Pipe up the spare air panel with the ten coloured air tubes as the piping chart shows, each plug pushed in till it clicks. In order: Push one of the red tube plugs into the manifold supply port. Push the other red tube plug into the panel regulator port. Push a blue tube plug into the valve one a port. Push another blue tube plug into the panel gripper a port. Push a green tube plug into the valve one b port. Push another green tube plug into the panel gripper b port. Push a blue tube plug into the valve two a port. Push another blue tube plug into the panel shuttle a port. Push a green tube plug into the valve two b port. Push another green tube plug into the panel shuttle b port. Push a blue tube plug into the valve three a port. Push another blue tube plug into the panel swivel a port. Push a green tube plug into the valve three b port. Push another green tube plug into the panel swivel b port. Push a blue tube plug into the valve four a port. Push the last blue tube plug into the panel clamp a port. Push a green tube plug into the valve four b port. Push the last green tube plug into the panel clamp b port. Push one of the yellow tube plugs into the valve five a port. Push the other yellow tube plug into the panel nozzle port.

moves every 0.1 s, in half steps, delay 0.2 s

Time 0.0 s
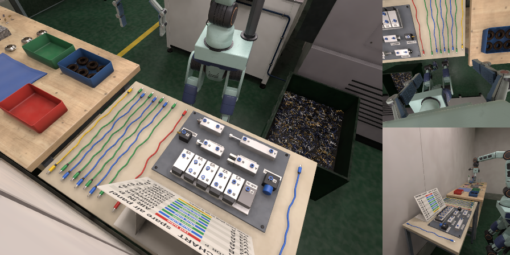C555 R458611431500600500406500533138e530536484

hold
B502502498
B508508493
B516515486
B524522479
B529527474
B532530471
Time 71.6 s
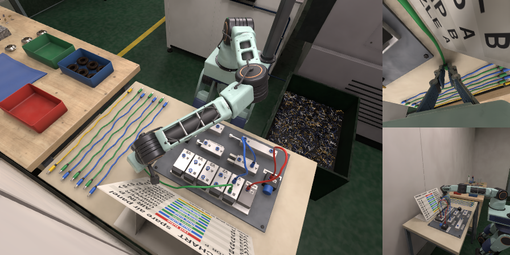C555 R456692340473592529427500432011e548612369

R511438502487496485500e496444512
R512448504489496483500e490448514
R508464504492498488500
R506482501496498493500
hold
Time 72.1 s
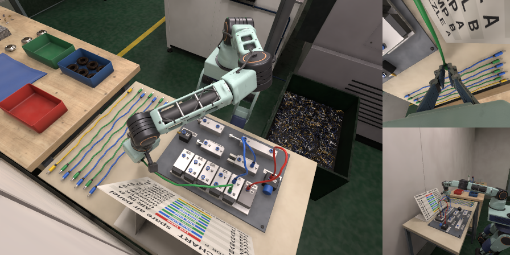C555 R458679341482596520429501430011e547600372

R500500500
hold
hold
R521492503494498492500
R547484505488496482500
R569476509482494476500
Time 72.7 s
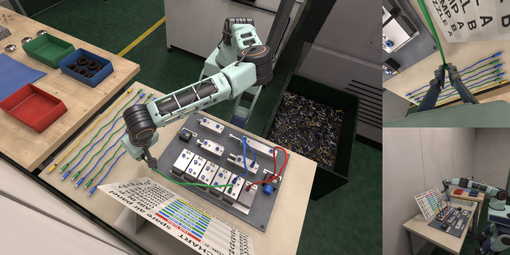C555 R460677341486597517430502429011e547597373

R580474511479494473500e528434527
R583472512478494471500e523436530
R580474511479492468500e511438534
R577478511479492468500e502442535
R574480510479492468500e496448534
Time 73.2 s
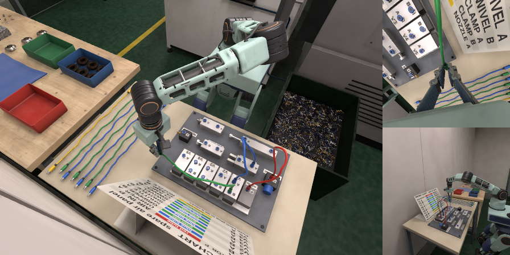C555 R479671343506600499434504425011e554579381

R576484509477492470500e492454532
R574486510477492470500e490458531
R579488510477492470500e489462529
R584490511477492470500e490466528
R592492511477492470500e495472525
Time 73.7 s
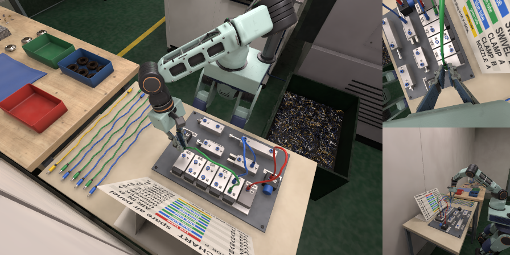C555 R502666346537590478442504419011e553567390

R600496512480492470500e498476523
R604500512481492472500e502480521
R607504508480492475500e505486514
R604512500483494478500e511496505
R593520491488496482500e514504495
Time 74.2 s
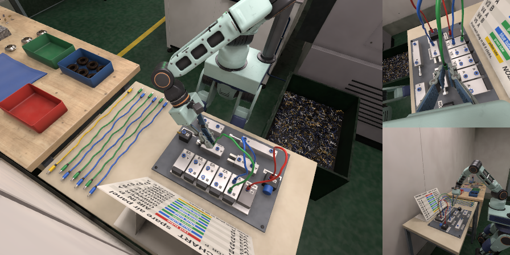C555 R526665349558574466448502415011e553560396

R577530482493496490500e518512488
R559536477e522516485
R535534484e513520484
R511530495e503518483
R500516500e498512489
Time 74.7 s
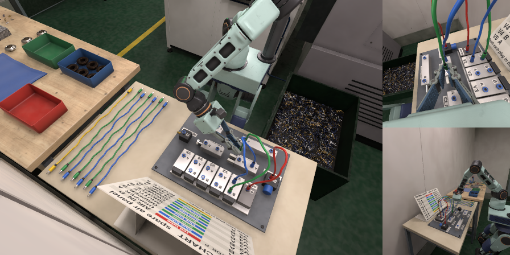C555 R548672345567564463451500413011e558563393

hold
R500500500
R500500500
hold
hold
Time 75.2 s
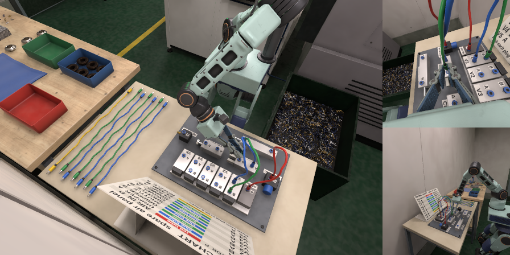C555 R548675344566564462451500413011e558565392

R498512501499500498500
R497522502498500497500
R497528502498500497500
R498530501
R499532498
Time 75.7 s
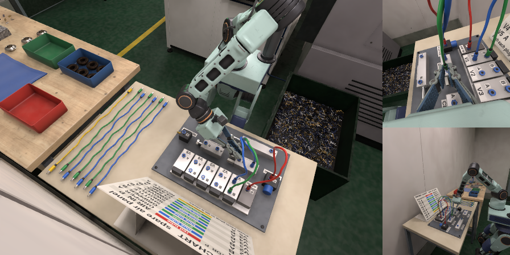C555 R548679345568562461451500413011e555568389

R499534498
R499530498
hold
R500512500
R500500500e517492508
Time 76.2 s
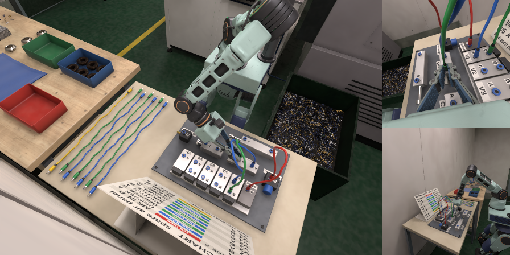C555 R548681345569560461451499413011e553572386

R500498500
hold
R498498501
hold
R498498501500500500514
R498498501500500500511
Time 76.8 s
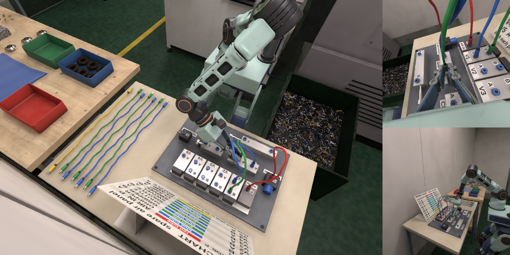C555 R548681345568563462451500413011e555570387

hold
hold
hold
hold
R481480511
R460460522503502501500
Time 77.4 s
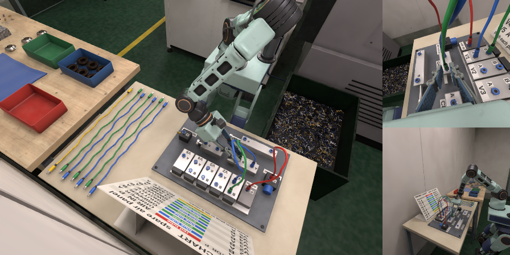C555 R548681345568563462451500413022e555570387

R447454536513508501500
R447462540524514503500e503468529
R454474539529518507500e518474527
R460482537532520508500e523478523
R465486533532522508500e522482519
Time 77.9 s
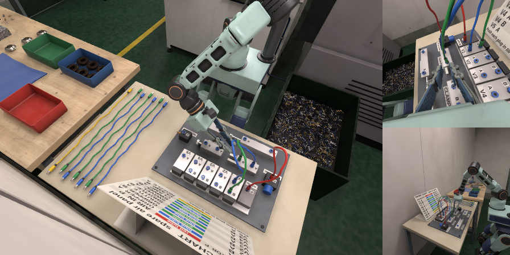C555 R536672353563569464444508418022e554562394

R465488533532522508500
R463488535533520506500
R463488535533520506500
R462490533532520508500e521504498
R461492536532520508500e519510492
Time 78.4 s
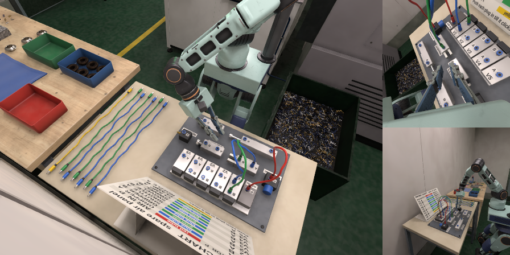C555 R525668363551583476426528438022e559559398

R461494536532520508500e514514486
R461496536532520508500e510518483
R460498537533522506500e505522479
R460500537532522508500e500528476
R455502537532520508500e496532469
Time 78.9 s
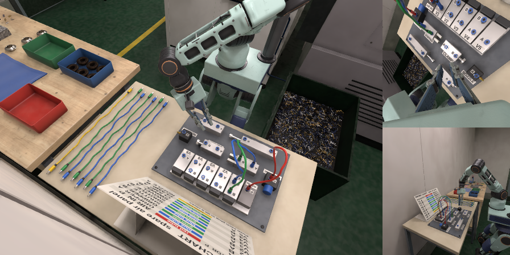C555 R514667373542591493414537464022e562563395

R457504533532520508500e492536467
R456506535532520508500e489538466
R458508538532522508500e485542467
R458508538532522508500e480544467
R455510537533520506500e477546465
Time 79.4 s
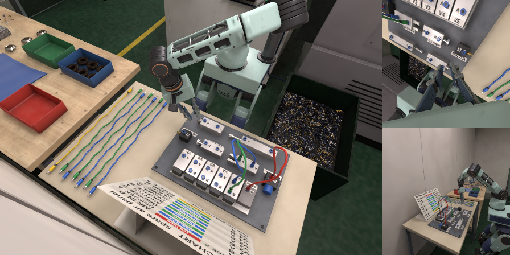C555 R503668383536593511408537490022e560572386

R455512537532520508500e472550466
R456514539532522508500
R457514541532522508500
R455514540532520508500
R451516542533520509500e456562474
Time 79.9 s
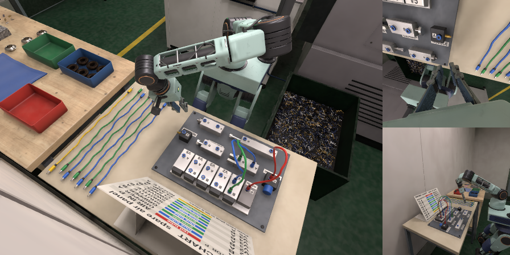C555 R491671394535589531407530519022e551585378

R450518541532520508500e453566476
R450522544532522508500e447566483
R450526544532522508500e443566488
R454532543530520509500e446570491
R460536541527516508500
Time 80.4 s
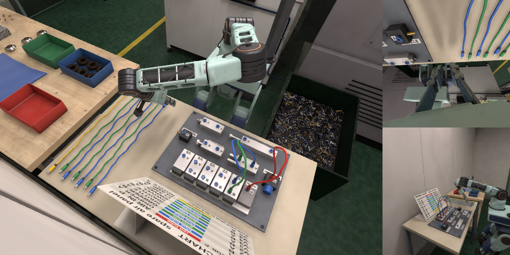C555 R477677407538577551412512547022e537603372

R474542537521512505500
R488540525509508503500
R497526514
R499510503501500502500
hold
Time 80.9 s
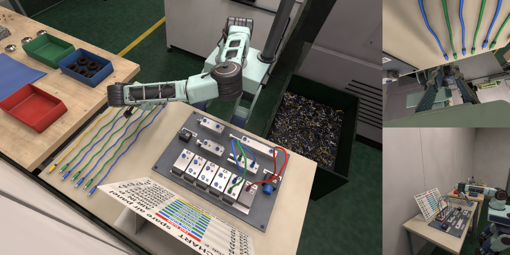C555 R471686416541570558418500557022e529614372

hold
R504514509497492502500
R508528516495484503500e530508492
R511536517497486502500e530516492
R508534512498492501500e514514495
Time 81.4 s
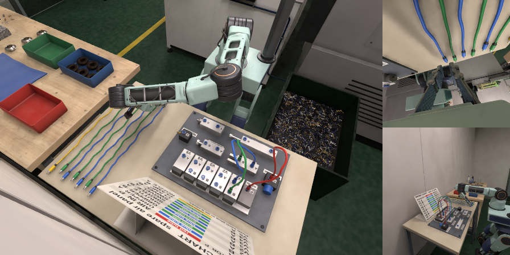C555 R471689417536572559414500552022e532615371

R504522507e506508498
Re502506499
hold
R500500500500500500478
hold
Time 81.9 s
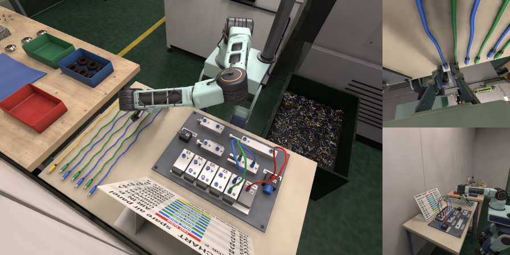C555 R473694419534572560413500549022e534617370

hold
hold
hold
hold
hold
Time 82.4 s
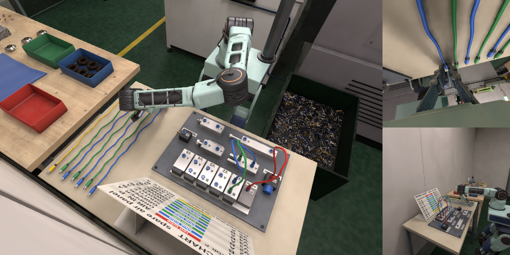C555 R473694419534572560413500549011e534617370

hold
R500472500497500502500
R501442502493500504500
R502416503484500508500e526430507
R505406504477500513500e535416513
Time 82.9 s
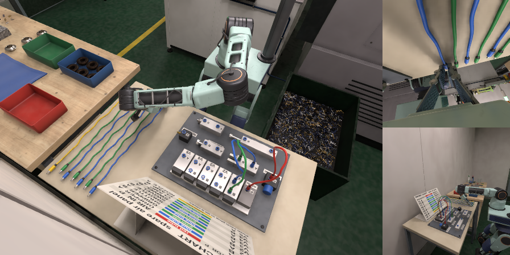C555 R473688419532575558413500549011e536612371

R505400504476500514500e538406520
R507398503474500515500e538406528
R502398499473500513500e534410533
R498400494475500512500e529418536
R492400488477500513500e526426538
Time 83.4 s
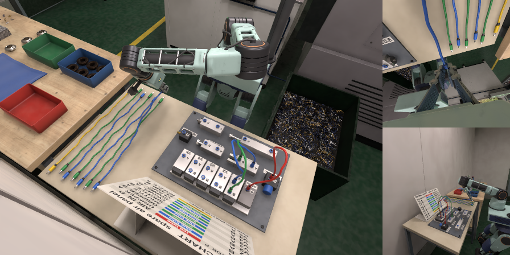C555 R474664419522589540413500549011e546588377

R490402482477500513500e523434538
R486404476477500513500e517442539
R483406471476500511500e511448538
R482406469476500511500e509452538
R480404467477500513500e509454538
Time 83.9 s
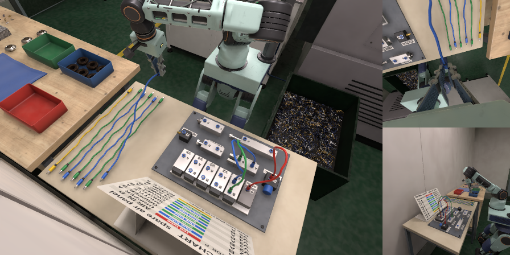C555 R471637415510598519413499549011e552570387

R480404467476500514500e507458539
R483408471477500513500e503462537
R484422477481500511500e500468532
R486440483486500507500e497476524
R492468491491500504500
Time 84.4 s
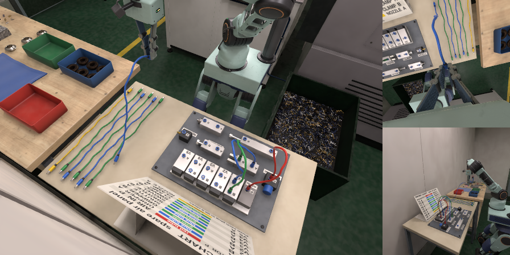C555 R465610406497600497413499549011e554559397

hold
hold
hold
hold
R527514501494492499500
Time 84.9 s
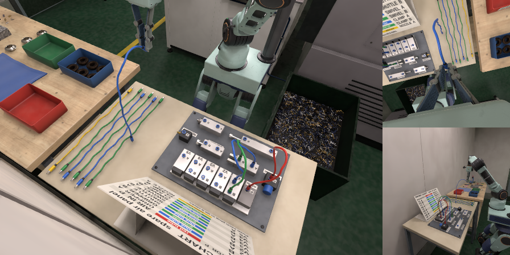C555 R464605405495600492413500549011e553557399

R554526502490484499500
R580536504486478500500e576496516
R593542505483474500500e583500519
R599548501482470498500e583502523
R598546495481470496500e574504527
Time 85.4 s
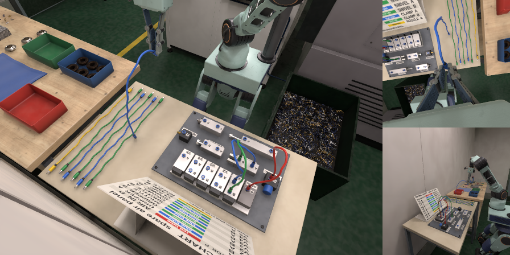C555 R477612405497599483407503537011e569557402

R590550480481470496500e567508525
R584554463481470496500
R572556446482470498500
R562558434482470498500
R551556425482472498500
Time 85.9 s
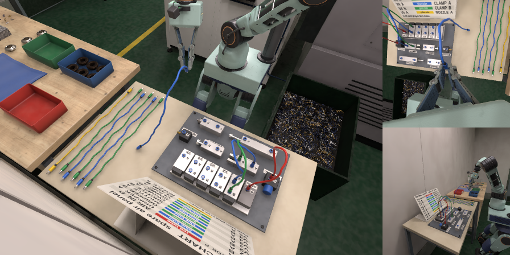C555 R504627397506593464401509506011e587559409

R543554418483476500500e510502508
R537552412483476500500e498498501
R532550411483476500500e483490500
R526550413480476499500e469486497
R525552411480474499500e458490487
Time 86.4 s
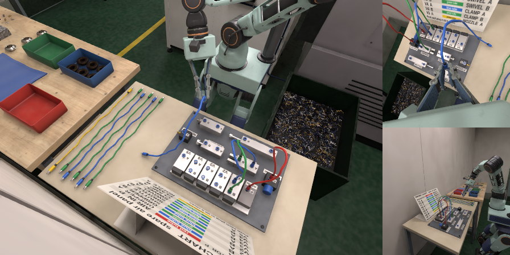C555 R515641377517587454402510482011e589558411

R519550410478472500500e449496474
R515548411478472500500e443508459
R511548413478472500500e441522445
R510550414478472500500e449536438
R515552418483478500500e463544441
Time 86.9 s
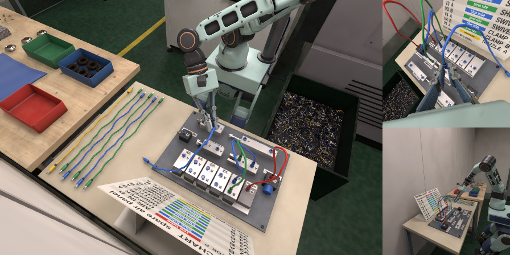C555 R521654352532578445410506456011e575559402

R522552425487484499500e481544450
R530548437491490501500e497538463
R529542449e510532476
R519536471
R507530488
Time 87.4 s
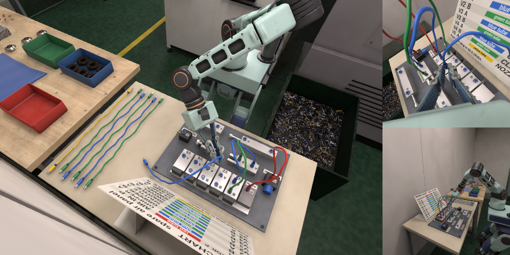C555 R527668333541571443419500441011e571570390

R501516497
hold
hold
hold
hold
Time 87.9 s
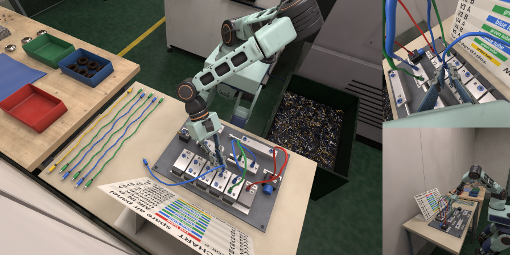C555 R529673330541571442419499442011e571572388

hold
hold
R498500501499500498500
R497506499494500494500
R494514499490500492500
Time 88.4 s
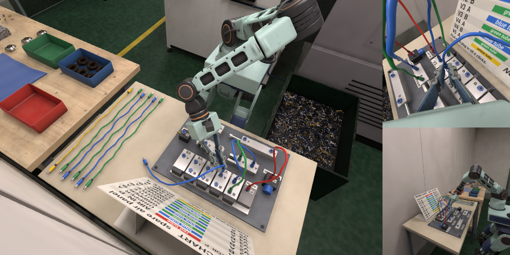C555 R529673330541571442419499442011e570572388

R496518501491500494500
R498520501495500496500
R500522500
R500526500
R498530501
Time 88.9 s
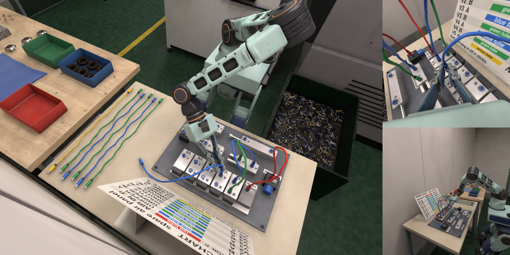C555 R528678330544565438419500442011e565576384

R498532501e503524486
R500530500
R499522498
R498508501
R498498501
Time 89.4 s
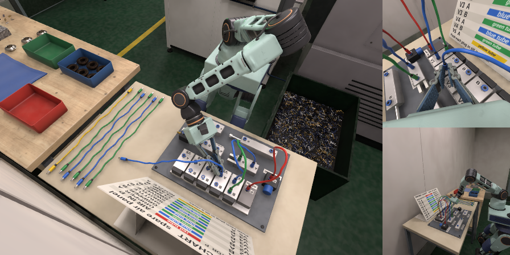C555 R529680330545563437419499442011e564579382

R498496501
hold
hold
R498498501498500501514
R498498501498500501511
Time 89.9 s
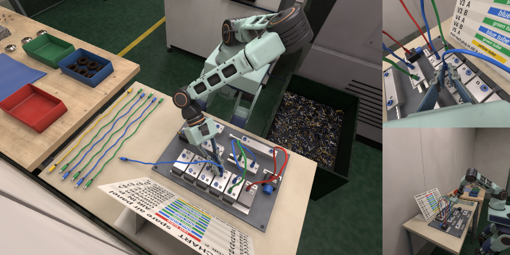C555 R529680330544565438419500442011e565578383

hold
hold
hold
hold
R488480515
R474462532501500502500
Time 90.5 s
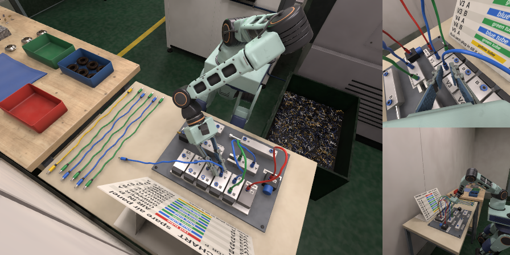C555 R528680330544565438419499442022e565578383

R454454539508496509500e491474516
R439460531514490517500e498482511
R435470518518488524500e503494505
R433478509521488527500e507502500
R436482505521486527500e507508496
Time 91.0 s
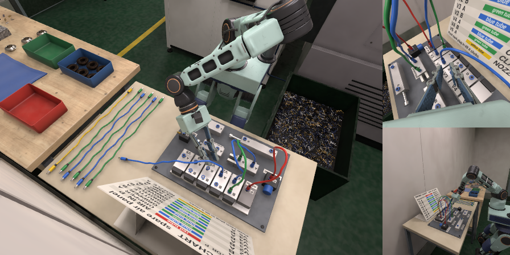C555 R516670338539575446422495437022e564573386

R437486504519486528500e504514492
R434488506519486528500e504518488
R434490506520486530500e502522484
R434494506519488528500e500526483
R434498506519488528500e498530482
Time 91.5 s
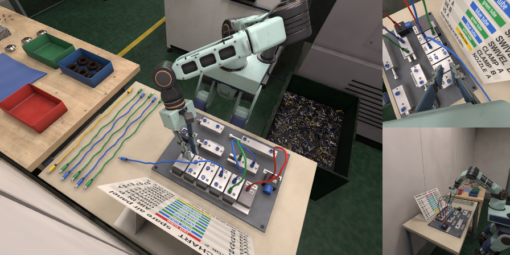C555 R500666339525590464432490427022e565577384

R435502508521488527500e497532481
R435504508519486528500e497534481
R434508506519486528500e497536481
R431510505519488528500e494540480
R428512505519488528500e493544478
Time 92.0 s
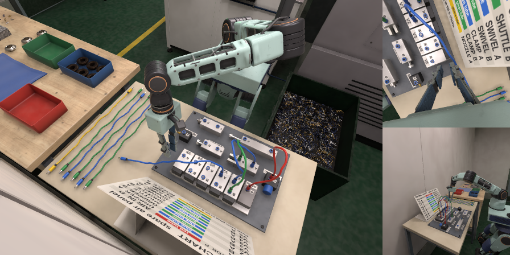C555 R481667342501599486447489416022e563586378

R428514508520486530500e494546480
R428518508520486530500e495548482
R428522508519486528500e492552481
R425526507519486528500e490554482
R423530508519488528500e489560483
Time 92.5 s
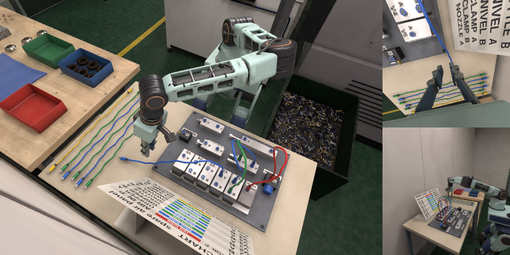C555 R463671343479598502459493409022e560598373

R428536508518488527500e490562485
R436542505514490524500e489558488
R455544504508492516500e492550491
R475540505504496509500e494534494
R489524502e498518497
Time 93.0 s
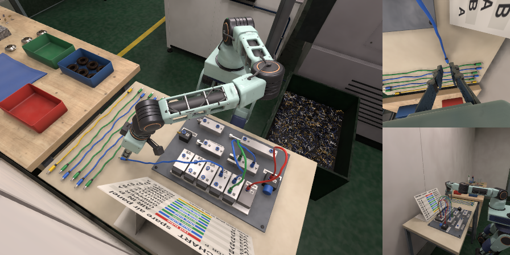C555 R443682345456589514470500405022e556613369

hold
hold
hold
R497518502
R492536506501498502500
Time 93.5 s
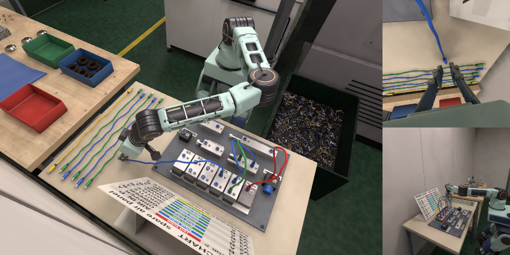C555 R442685346454588514471500404022e556616369

R492540506
R492530503
R496516501
hold
hold
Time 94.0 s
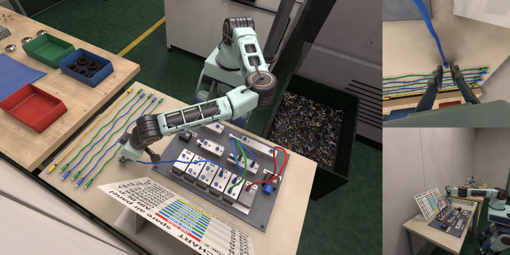C555 R440693347453587514471500404022e555619369

R500500500500500500478
hold
hold
hold
hold
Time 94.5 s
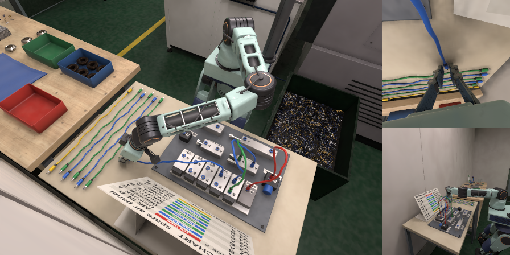C555 R440693347453587514471500404012e554619369

hold
hold
hold
R500480500
R501460502498500497500e496482501
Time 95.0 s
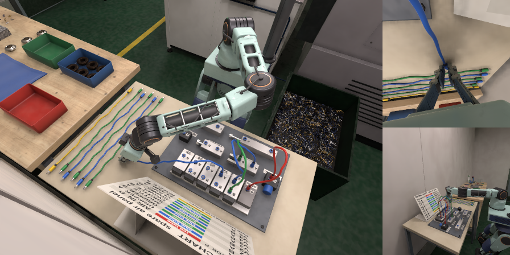C555 R440693347453587514471500404011e554619369

R506444501497502488500
R510440501495502482500
R510446501494500480500
R509462503494500484500
R504480502
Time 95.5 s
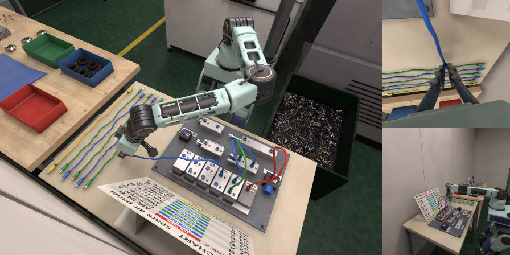C555 R442679347463592511471500404011e550608370

hold
hold
hold
hold
R528492503497500492500
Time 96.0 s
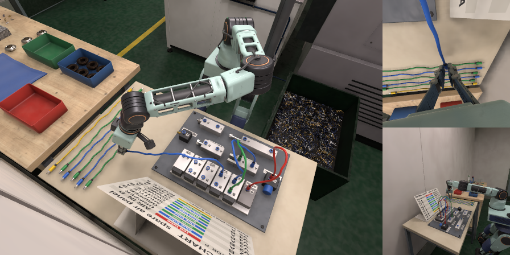C555 R442677347466594510471500404011e549605371

R559484506496500483500e524470508
R584478506494500477500e531462510
R597478507491502472500e532452515
R604478507492502470500e532448519
R606480511492500470500e530446523
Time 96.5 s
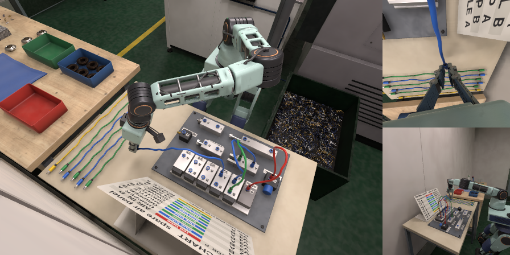C555 R459673348481598505470499405011e556597373

R608482509492500467500e528448524
R610482510492502467500e527450525
R608482509492502467500e525454527
R606484511490500468500e522456529
R609486511489500466500e520458530
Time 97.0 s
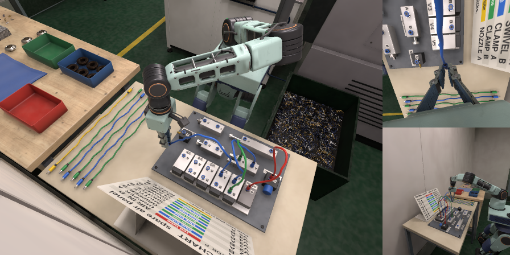C555 R488668351508600496469499405011e565583380

R609488511492500467500e519460528
R605490509493500468500e519464528
R607492508492500470500e522468529
R610496510491502472500e527472530
R610500510492502474500e533474531
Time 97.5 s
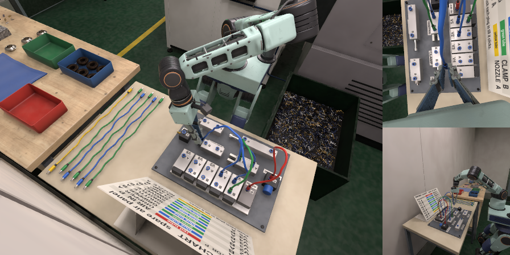C555 R517664353536592487468499405011e571573388

R610502510493500476500e533476531
R608502509494498477500e533478531
R608500509494500480500e535480534
R607500508494500480500e533482535
R607502508494500480500e531484535
